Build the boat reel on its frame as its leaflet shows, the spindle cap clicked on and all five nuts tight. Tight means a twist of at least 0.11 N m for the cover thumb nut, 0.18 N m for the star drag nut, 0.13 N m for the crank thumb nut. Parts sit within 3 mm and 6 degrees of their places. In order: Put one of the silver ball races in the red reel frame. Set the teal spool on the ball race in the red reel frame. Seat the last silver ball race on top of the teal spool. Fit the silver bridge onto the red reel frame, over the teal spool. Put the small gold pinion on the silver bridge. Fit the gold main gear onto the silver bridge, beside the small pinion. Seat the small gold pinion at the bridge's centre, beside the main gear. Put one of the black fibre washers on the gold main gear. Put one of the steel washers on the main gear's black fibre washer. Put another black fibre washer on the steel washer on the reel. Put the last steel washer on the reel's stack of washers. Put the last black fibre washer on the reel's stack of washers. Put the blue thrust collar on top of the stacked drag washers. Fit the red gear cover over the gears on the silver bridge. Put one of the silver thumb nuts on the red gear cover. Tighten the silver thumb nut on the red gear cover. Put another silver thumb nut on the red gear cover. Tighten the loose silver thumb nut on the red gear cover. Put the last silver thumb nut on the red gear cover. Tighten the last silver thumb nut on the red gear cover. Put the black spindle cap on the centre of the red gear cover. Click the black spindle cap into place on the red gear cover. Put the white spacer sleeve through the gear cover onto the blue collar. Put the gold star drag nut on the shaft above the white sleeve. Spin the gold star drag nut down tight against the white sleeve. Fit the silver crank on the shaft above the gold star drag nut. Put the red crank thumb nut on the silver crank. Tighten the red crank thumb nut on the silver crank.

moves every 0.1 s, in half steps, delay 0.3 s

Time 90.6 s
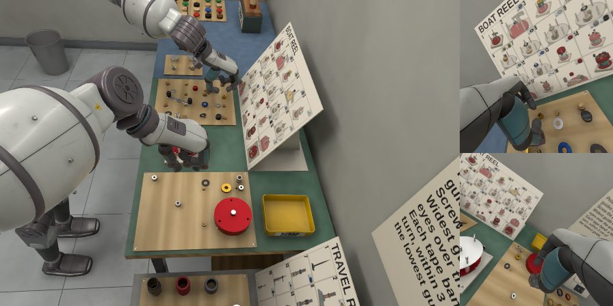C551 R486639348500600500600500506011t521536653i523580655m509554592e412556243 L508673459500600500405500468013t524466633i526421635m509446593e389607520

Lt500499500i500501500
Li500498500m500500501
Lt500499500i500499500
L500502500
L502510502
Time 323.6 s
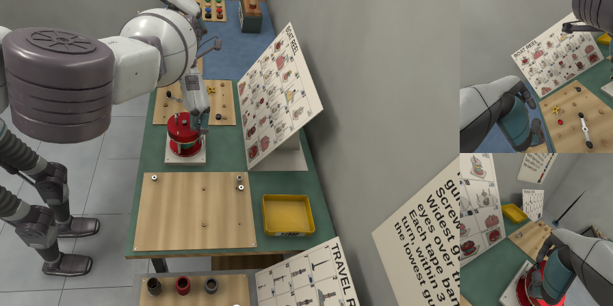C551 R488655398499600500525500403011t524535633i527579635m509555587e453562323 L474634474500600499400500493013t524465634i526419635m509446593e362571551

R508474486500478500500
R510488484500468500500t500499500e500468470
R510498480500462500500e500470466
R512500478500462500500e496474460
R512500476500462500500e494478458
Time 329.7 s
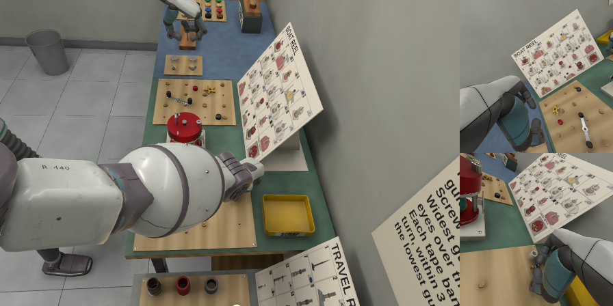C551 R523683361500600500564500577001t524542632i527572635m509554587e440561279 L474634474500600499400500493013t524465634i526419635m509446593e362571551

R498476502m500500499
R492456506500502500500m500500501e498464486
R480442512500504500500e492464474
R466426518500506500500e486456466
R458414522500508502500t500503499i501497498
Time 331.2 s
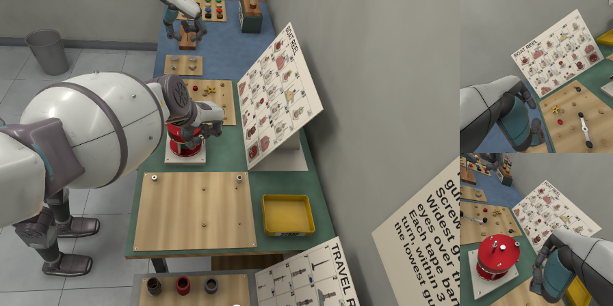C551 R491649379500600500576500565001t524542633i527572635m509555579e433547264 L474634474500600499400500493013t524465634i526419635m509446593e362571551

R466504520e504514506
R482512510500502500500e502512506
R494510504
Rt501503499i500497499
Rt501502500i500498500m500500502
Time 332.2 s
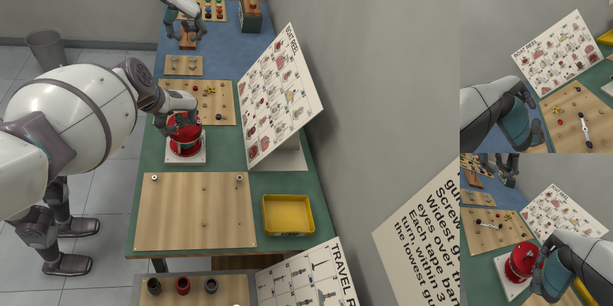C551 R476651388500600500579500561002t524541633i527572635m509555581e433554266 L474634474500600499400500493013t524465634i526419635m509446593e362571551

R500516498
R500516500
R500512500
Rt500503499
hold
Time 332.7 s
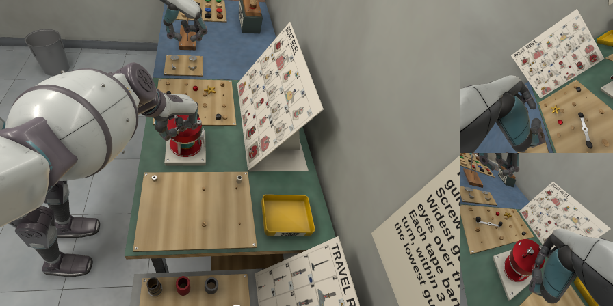C551 R477654387500600500579500561002t525541634i527572635m509555583e433555266 L474634474500600499400500493013t524465634i526419635m509446593e362571551

Ri500497499
Rt500502499
R498502500
R500506500
R500508500500504500500t500503499i501496499
R498508498500524500500i501496499m500500499
R496506498500544502500t501504498i501496498m500500497e502534512
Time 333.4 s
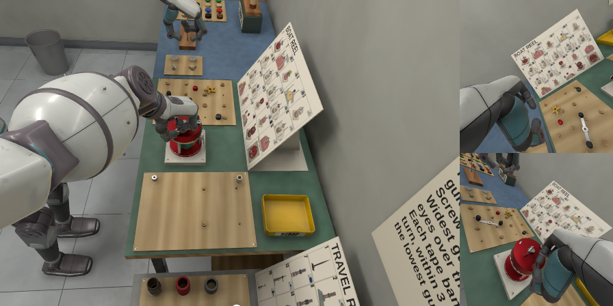C551 R477655387500600500579500561002t524542633i527573635m509555583e433556266 L474634474500600499400500493013t524465634i526419635m509446593e362571551

R494504498500556502500i501495498
R494504500500558500500t501504498m500500497e512538528
R494504500500560498500
R492504500498560498500e518536542
R494502500498558500500e520532550
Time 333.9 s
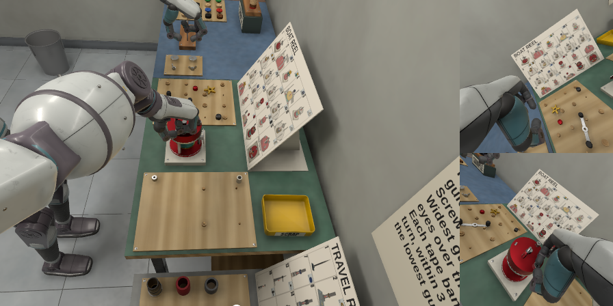C551 R476656387499600500592501538000t524543632i527571634m509555581e433562268 L474634474500600500400500493013t524465634i526419635m509446593e362571551

R494504502498558500500
R494504502498560500500
R492504502496560500500e521536560
R494504504496558500500e521532562
R494504504498558500500
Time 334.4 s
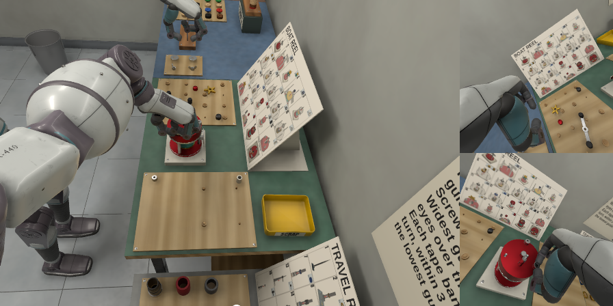C551 R475656386500600502599501486000t523543632i528571634m509555579e437572277 L474634474500600500400500493013t524465634i526419635m509446593e362571551

R494504504498560500500
R494504504498556502500e514524556
R496504504496534502500
hold
R498504502498502500500
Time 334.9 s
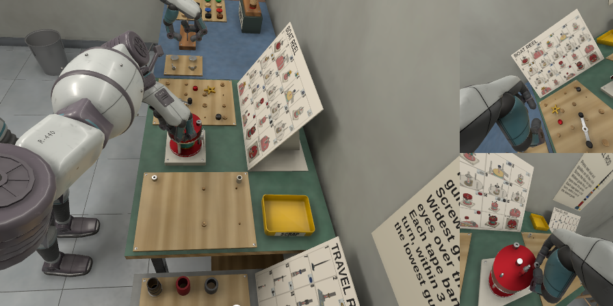C551 R474656386501600502577501437000t523543632i528571634m509555579e440582290 L474634474500600500400500493013t524465634i526419635m509446593e362571551

hold
hold
Rt502503499i500497499
Rt501501500i500499500
Rt500499500i500501500
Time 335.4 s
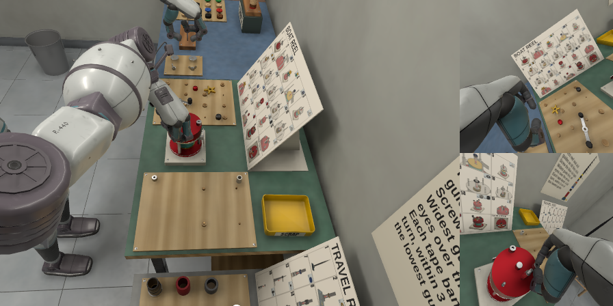C551 R474656387501600501567500426000t523543632i528571634m509555579e441582295 L474634474500600500400500493013t524465634i526419635m509446593e362571551

hold
Rt500499500i500501500
Rt500498500i500501500
Rt500496500i500503500
Rt500495500i500504500
Rt500495500i499504501
R500502500
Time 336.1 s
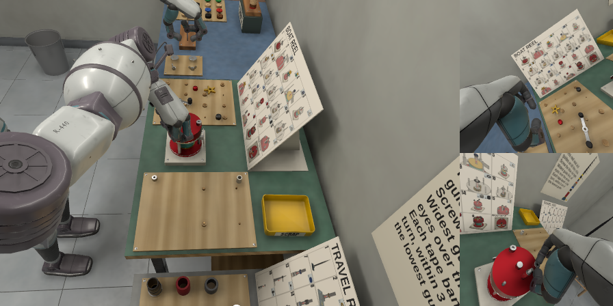C551 R474656387501600500567500426002t523541632i528573634m509555579e441582295 L474634474500600499400500493013t524465634i526419635m509446593e362571551

Rt500498501
R506500502t501498502i499503502m500499514
R510498504500494502500t501502501i499499501m500499512
R510498502500460502500t502506499i501495499m500500507e502466472
R506500500500422500500t501510497i501492497m500500496e493442436
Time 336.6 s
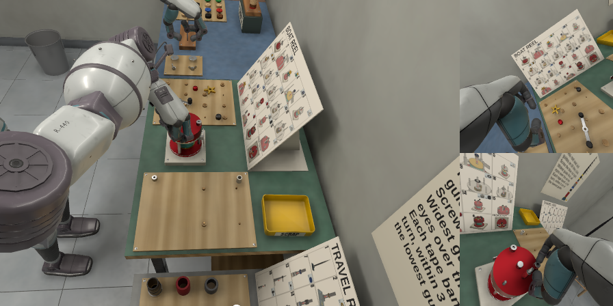C551 R474656387501600500567500426009t523536632i527576633m509555579e441583295 L474634474500600499400500493013t524465634i526419635m509446593e362571551

R504498498500402500500t500500501i499504501m499500503
R504498496502396500500e473438408
R504498496502396500500i499508502
R504498498504396500500t499498501i499504502e467440416
R502500502504398502500i500501501
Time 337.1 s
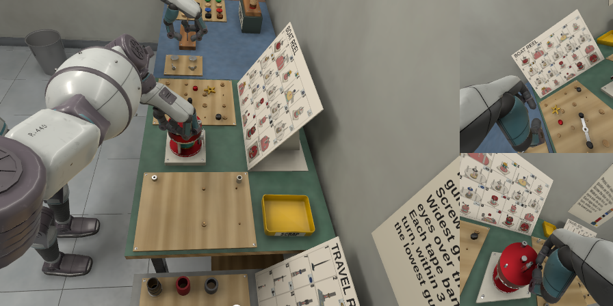C551 R476656388499600499596500473004t525540633i527575634m509554590e441573286 L474634474500600499400500493013t524465634i526419635m509446593e362571551

R502500502504404502500e480438450
R502500500504438500500t500505499i500497500
Rt500506499i500496500
Ri500495500
Rt500499500i500495501
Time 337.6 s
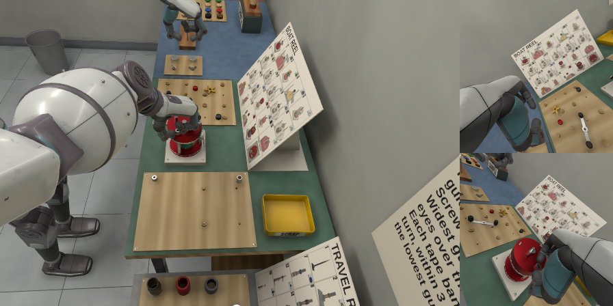C551 R476655388500600498581501558009t524537634i526579635m508554593e435557268 L474634474500600499400500493013t524465634i526419635m509446593e362571551

Rt501503498i501497499m500500498
R502500502t502510495i502492495m501500496
Rt503518491i503487491
Rt502516492i502489493m500500496
R500498502500522502500t502516493i502488494m500500496
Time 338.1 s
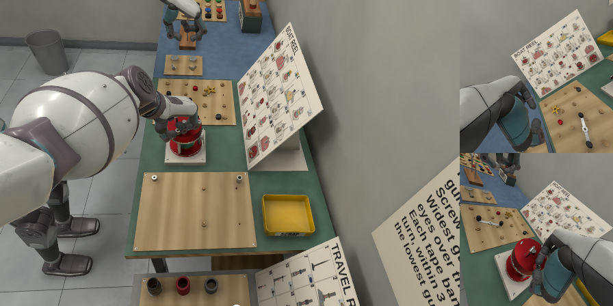C551 R476655388500600500579500561003t524540633i527573635m508554592e434555267 L474634474500600500400500493013t524465634i526419635m509446593e362571551

R498498502500562502500m500500496e506542520
R498500500500590500500i502488495m500500496e516556542
R498500500500602500500t503514494i502489495m500500496
R498500502498604500500t503513494i502491495m500500496e533560580
R498502502498604500500t502511495i501492496m500500496e535556592
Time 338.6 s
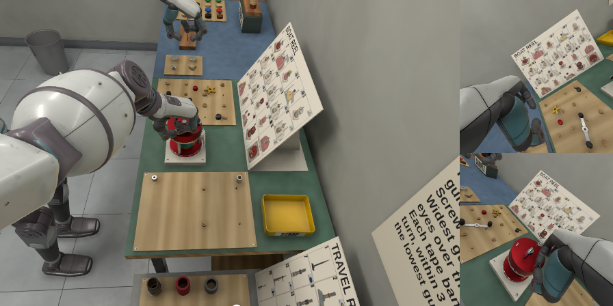C551 R476655387499600500590501544000t523542633i527572634m509554586e434560268 L474634474500600500400500493013t524465634i526419635m509446593e362571551

R498500504496604500500t503509496i501494497
R498500502496604500500t503508497i500495498m500501498e523560598
R498500502496580500500t502504499i501497499m500501500e521532578
R500500502496540500500t500501500i501500500m500500501
R502500500496512500500t500499500i501500500
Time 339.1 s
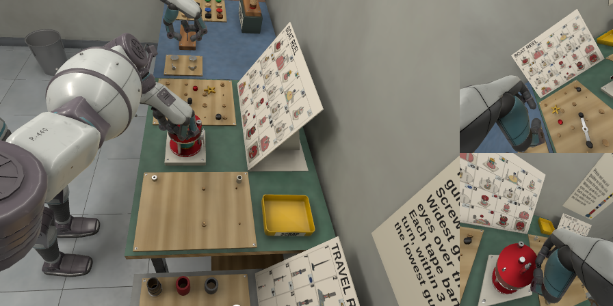C551 R475655387500600502584501446000t522543633i527572634m509554580e440576286 L474634474500600500400500493013t524465634i526419635m509446593e362571551

Ri500500499
Rt500499499i499501499
hold
Rt501497499i500504500
Rt501497500
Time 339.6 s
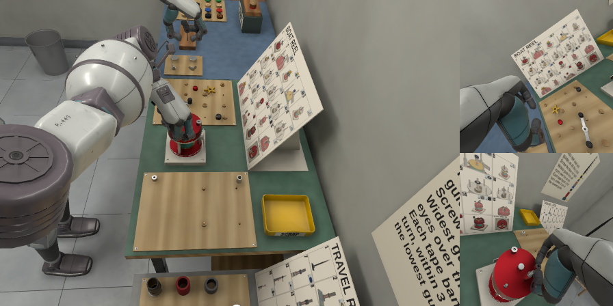C551 R475655387500600501567500426003t522540633i528573634m509554581e442580296 L474634474500600500400500493013t524465634i526419635m509446593e362571551

Ri500502500
Rt500500501i499501501m500499504
R500500500500478500500t501501501i499501501m500500507
R504500500500438500500m500500508e496458452
R504500498500408500500t501500500i499501501m500500507
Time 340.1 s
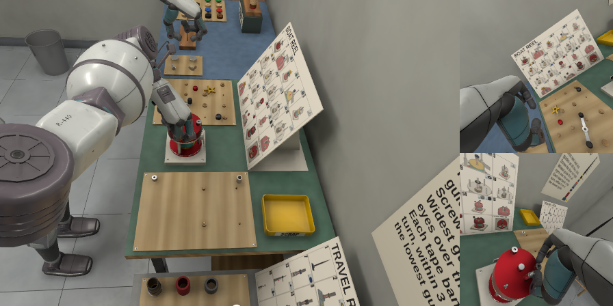C551 R475655387500600500567500426008t523537632i527577634m509554581e443580296 L474634474500600499400500493013t524465634i526419635m509446593e362571551

R504500496500398500500m500500504e479436412
R502500496502398500500
R502500500502396502500i500501501e467442414
R502500500502396502500e467440424
R502500502504396502500i500501501e475434440
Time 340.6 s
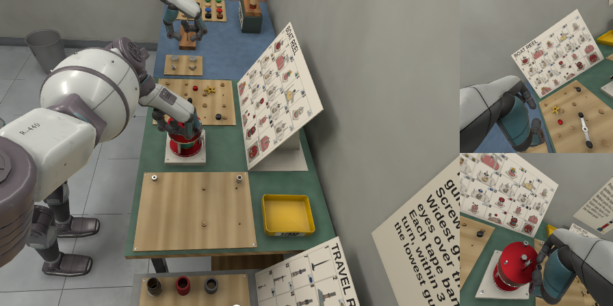C551 R476655388500600499598500482007t524538633i526577635m509554591e441570284 L474634474500600499400500493013t524465634i526419635m509446593e362571551

R502500500504420500500
R502500498504460500500i500501500
hold
R500500500i500501500
Rt500504500i500497500m500500502
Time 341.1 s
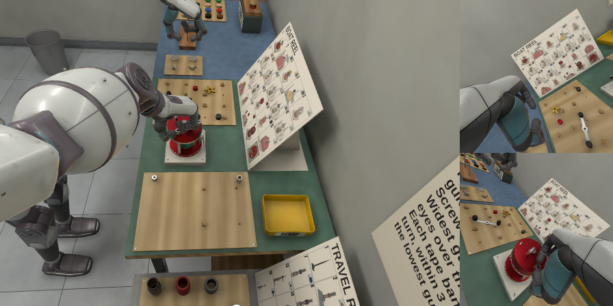C551 R476655388501600499580500560008t524538633i526578635m509554591e435554269 L474635474500600499400500493013t524465634i526419635m509446593e362571551

Rt500505500i500495500
hold
Rt501501499i500499499
Rt501506497i501495497m500500497
Rt502514493i502488493m500499496
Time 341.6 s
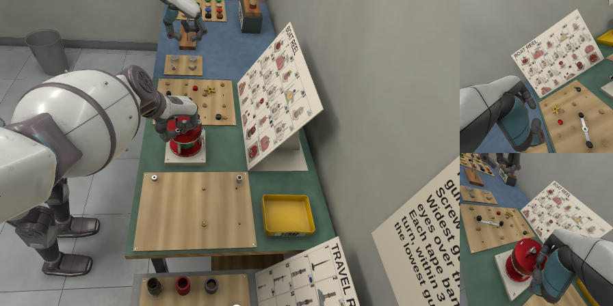C551 R476655388500600500579500561004t524540633i527575635m509554593e435553267 L474634474500600499400500493013t524465634i526419635m509446593e362571551

Rt502519490i503484491
Ri503486492m500500496
R500500500500522500500t503518492i503485493m500500496
R498500500500562502500t503517492i503486493m500500496e506542520
R498500500500592502500t503516493i502487494m500500496e518554544
R498502502500602500500t502514493i501488494m500500496
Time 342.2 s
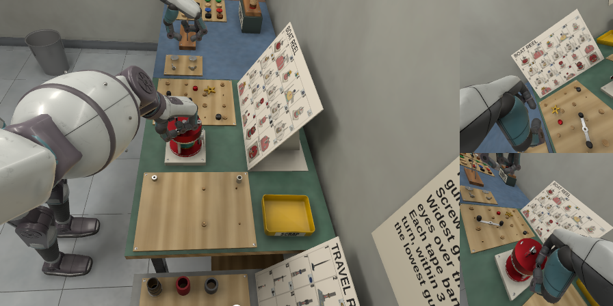C551 R476655388500600500579500561000t524542632i527572633m509553589e434554267 L474634474500600499400500493013t524465634i526419635m509446593e362571551

R496502502498602500500t502512494i500490495m500500496e533558580
R498502502498602500500t502511495i501492496m500500497
R498502502498604502500t502509496i501493497m500501498e529558596
R498502502498604502500t502509496i501494497m500501498
R498502504496580502500t501505498i500497499m500501500e515550576
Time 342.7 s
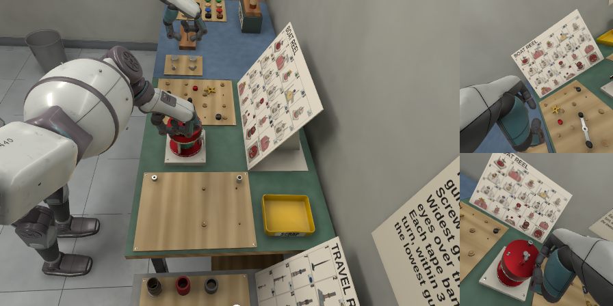C551 R475655387500600502600500491000t524543633i527572634m509553582e438567278 L474634474500600500400500493013t524465634i526419635m509446593e362571551

R500502502496540500500t500501500i500499500m500499501
R502502500496512500500t500499500i500501500
hold
Rt501499500
Ri500501500
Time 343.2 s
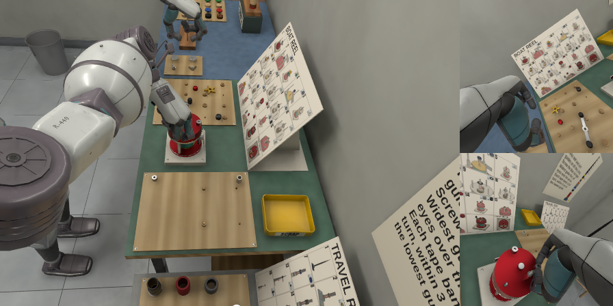C551 R475655388500600501568501426001t523542633i527573634m509554580e442580295 L474634474500600499400500493013t524465634i526419635m509446593e362571551

Rt500497500i499503500
Rt500497499
Ri500502500
Rt501499500i500501500m500500502
Rt501500500i500501500m500500506
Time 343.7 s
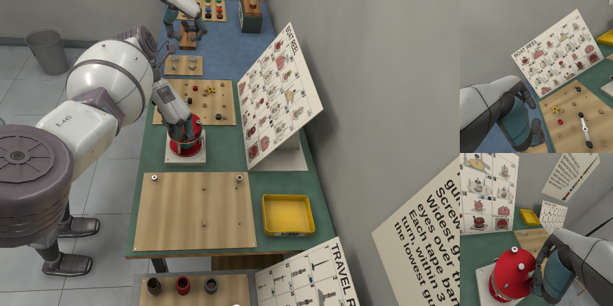C551 R475655387500600500567500426005t523539633i527575634m509553581e443580296 L474634474500600499400500493013t524465634i526419635m509446593e362571551

Rt501501501i500502501m500500508
Rm500500508
Rm500501506
hold
R500500500500478500500i499501500
R504500500500438500500e496458452
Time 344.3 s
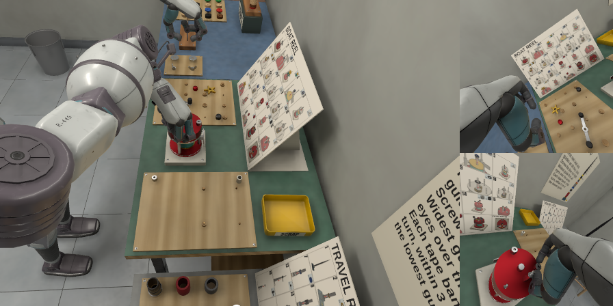C551 R475655387500600500567500426007t524538633i527578635m509553589e443580296 L474634474500600499400500493013t524465634i526419635m509446593e362571551

R504500498500408500500
R504500498500398500500e479438414
R502500498502398500500
R502500500502396502500i500500501e467440414
R502500500502396502500e469438424
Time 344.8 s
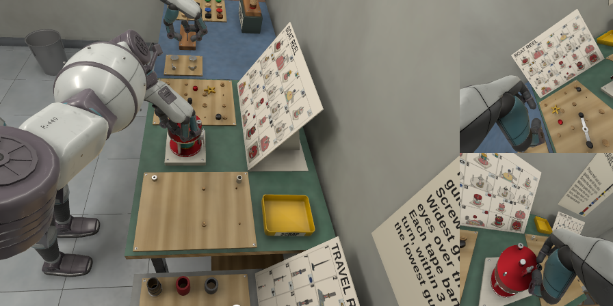C551 R476655388500600499590500456008t524538633i526578635m509554592e442573288 L474634475500600499400500493013t524465634i526419635m509446593e362571551

R502500502504398502500e475434440
R502500502504420500500t500504500i500497500m500500501
R502500500504460500500t500505500i500496501
R502500500504488502500t500500499i501495500
Rt500504497i500497498m500500499
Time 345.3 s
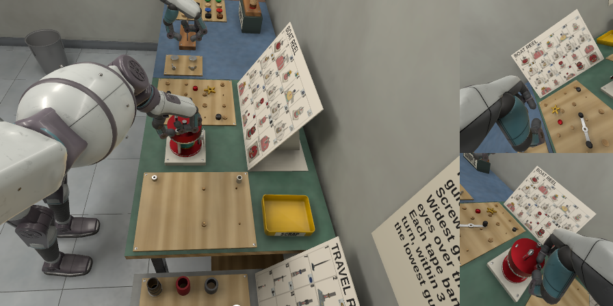C551 R476655388500600498589501546008t524538633i526578635m509554592e436557270 L474634474500600499400500493013t524465634i526419635m509446593e362571551

Rt501511494i502492495m500500496
Rt502519491i503487491
Rt503520490i503486492m500500496
Rt502519491m500500496
R500500502500524500500t502520491i502485492m500500496
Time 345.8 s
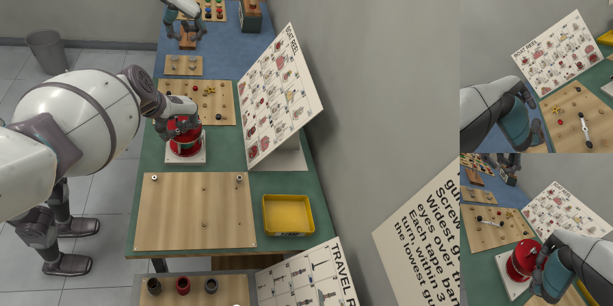C551 R476655388500600500579500562003t524540633i527572633m509554591e435554268 L474634474500600499400500493013t524465634i526419635m509446593e362571551

R498500500500562502500t502519492i502485493m500500496e506542520
R498502500500592502500t502517492i502487493m500500496
R498502500498602502500t502515493i502488494m500500496e529558566
R498502502498604500500t502513494i501490495m500500496
R498504502498604500500t502511495i502491496m500501497e533556590
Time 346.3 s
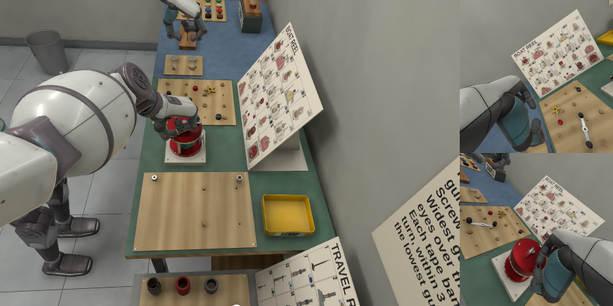C551 R476655388500600501590500545001t524542633i527572634m509554585e434558269 L474634474500600500400500493013t524465634i526419635m509446593e362571551

R496504502498604502500t502510495i502493496
R498504504498602502500t501509496i501493497m500502498e523562594
R498504504496580502500t501505498i500496498m500500499
R498502504496542500500t500501500i499500500m500499501
R500502502t500499500
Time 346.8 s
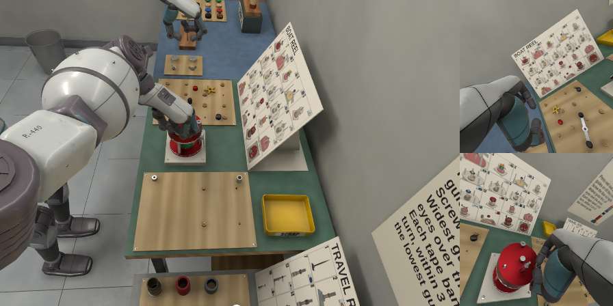C551 R475655387500600502589501454001t524542633i527572634m509555580e441574287 L474634474500600500400500493013t524465634i526419635m509446593e362571551

Ri500501500
Rt501499500
Rt501499500i500501500
Rt501496500i500503500
hold
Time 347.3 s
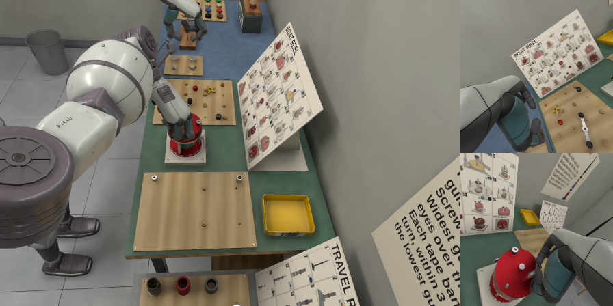C551 R475655388500600501567500425003t523541633i527573634m509554580e442581296 L474634474500600500400500493013t524465634i526419635m509446593e362571551

hold
Rt499500500m500500504
R500500500500478500500t500501500i500501500m500500507
R504500500500438500500i499501501m500500508e496456450
R506500498500408500500m500500507
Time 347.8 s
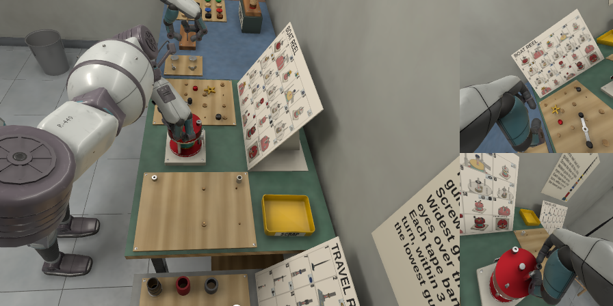C551 R475655388500600500567500425008t524537633i527577634m509554580e442581297 L474634474500600499400500493013t524465634i526419635m509446593e362571551

R504500496500398500500i499501501e479436412
R500500496502396500500
R502500500502396502500e467440412
R504500500502396502500i500501501e469438424
R502500502504396502500e475434440
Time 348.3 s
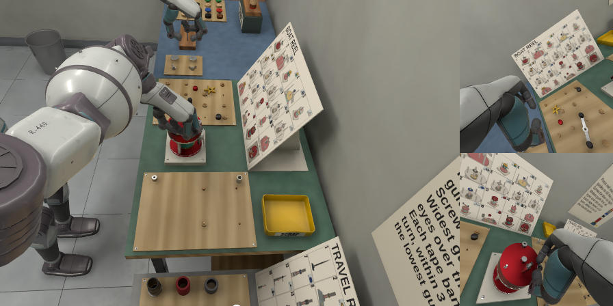C551 R476655388500600499596500473007t524538633i526578635m509554590e441571284 L474634474500600499400500493013t524465634i526419635m509446593e362571551

R502500500504420500500i500499501m500500502
R502500498504460500500i500496501
hold
R500500500t500502499i500499499
Rt501510496i502493496m500500498
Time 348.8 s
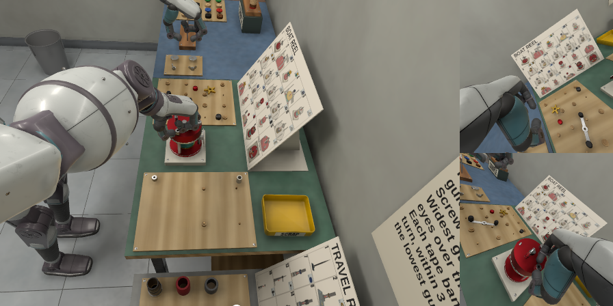C551 R476655388501600498582500557008t524538633i526578635m509554591e435555269 L474634474500600499400500493013t524465634i526419635m509446593e362571551

Rt502518493i503487493m500499496
Rt502522490i503483490
Ri503485492m500500496
R502500502500506500500i503484491m500500496
R500502502500542502500t502518491i502485492m500500496e502528512
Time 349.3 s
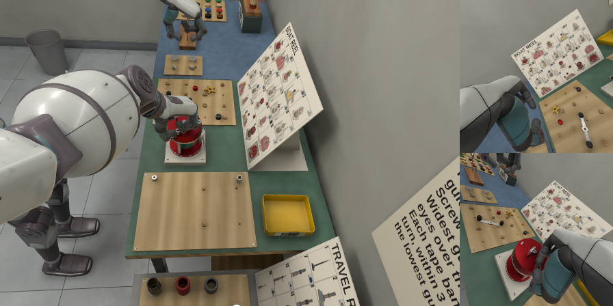C551 R476656388500600500579500561002t524541632i528572633m509554590e434554267 L474634474500600499400500493013t524465634i526419635m509446593e362571551

R494504506500578502500t503517492i496487493m500500496
R494504506498598500500t504515493i495489494m500500496e524562556
R496504504498602500500t504513494i500491495m500500496
R496504504498602500500t503510496i501493497e535558586
R496504504498602500500t502509496i501494497m500501498
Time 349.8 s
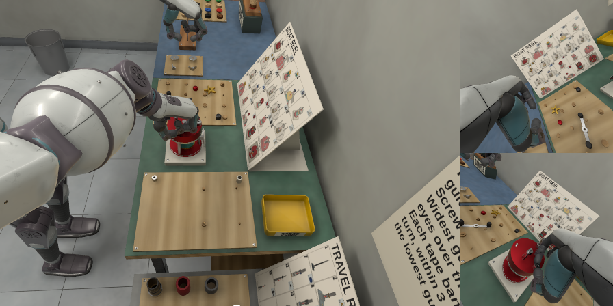C551 R476655387499600501593500536000t523542633i529571634m509554584e434560270 L474634474500600500400500493013t524465634i526419635m509446593e362571551

R496504506498604500500t502508497i501495498m500502498e527560598
R498504506496596502500t501506498i500496499m500501499e525546594
R500504506496560502500t501502499i500498499m500499500
R500504504496524500500t501500500i500499500m500498501e510506532
Rt501499500i501500500m500499501
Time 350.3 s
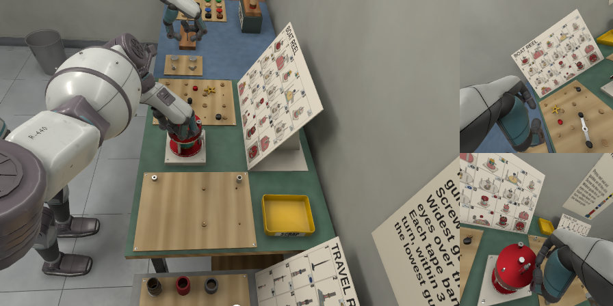C551 R475655387500600502584501446001t523542633i528572634m509555580e441576289 L474634474500600500400500493013t524465634i526419635m509446593e362571551

Rt501499500i500501500
Rt501499500
Rt501497500i500503500
Rt501496500i500504500
Rt501496500
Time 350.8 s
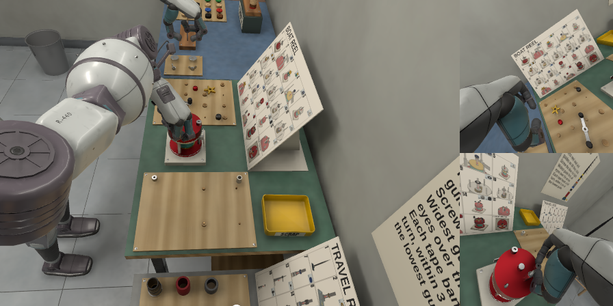C551 R475655388500600501567500426002t523541633i528573635m509554580e443579297 L474634474500600500400500493013t524465634i526419635m509446593e362571551

Rt500498500
hold
Ri499501500
hold
hold
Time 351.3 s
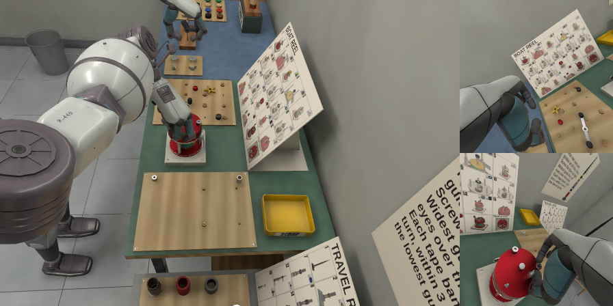C551 R475655388500600500567500426008t524537633i527578634m509554580e443579297 L474634474500600499400500493013t524465634i526419635m509446593e362571551

R502500500500458500500t500501500i500499500
R506500500500416500500e491446436
R504498496500398500500
R502498496500398500500e475438412
R502500498502398500500i500501500m500500504
R504498500502396502500m500500505e467442418
R504498500502396502500i500501501m500500507e471436430
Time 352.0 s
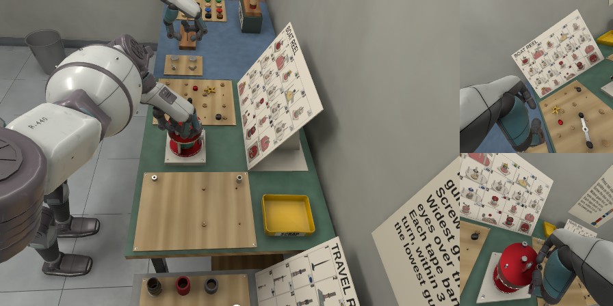C551 R476656388500600499596500473007t524538633i527577634m509554580e442570287 L474634474500600499400500493013t524465634i526419635m509446593e362571551

R504498500504404500500t500501500m500501509
R504498500506438500500i500497501
R502498498t501500500i500496501
Ri500496500
Rt501505499i500497499
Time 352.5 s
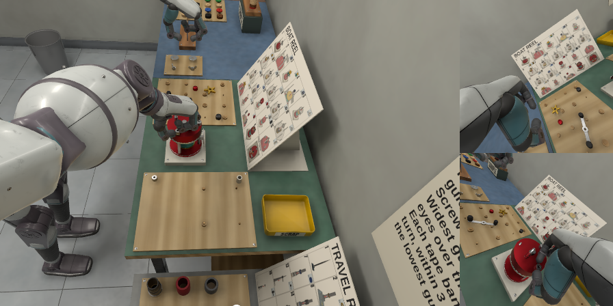C551 R476655388501600498582500558007t524538633i527578635m509554590e436555270 L474634474500600499400500493013t524465634i526419635m509446593e362571551

Rt501514495i501490495m500500497
Rt502521491i503484491m500499496
hold
R502500502500506500500m500500496e504498506
R500500500498540502500t503516493i503487493m500500496e506524516
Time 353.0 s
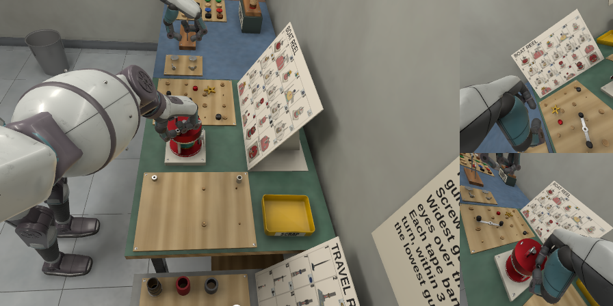C551 R476655388500600500579500561001t524541633i527572634m509554591e435553268 L474634474500600499400500493013t524465634i526419635m509446593e362571551

R498502500498578502500t502515493i502488494m500500496e512550532
R498502500500600500500t502513494i502489495m500500496e522562554
R498502502500604500500t501512494i501491495m500500496
R498502502498604500500t501511495i501492496m500500496e535558586
R498502504498602500500t501510496i501493497m500501497
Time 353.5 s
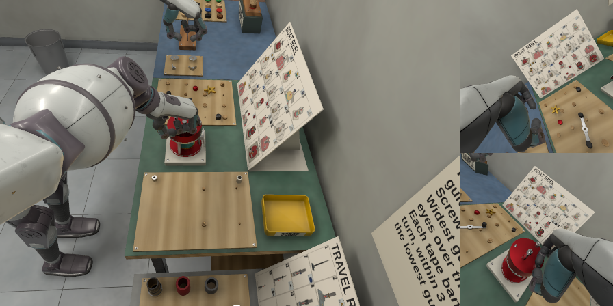C551 R476655387499600500596500528000t524542633i527572634m509554585e435558270 L474634474500600500400500493013t524465634i526419635m509446593e362571551

R498502504496602500500t501509496m500501498e527560596
R498502504496596502500t502507497i501495498
R500502504496562502500t501502499i500498499m500499500
R500502502t501500500i500500499m500499501
R500502500498504500500t500499500i500501500
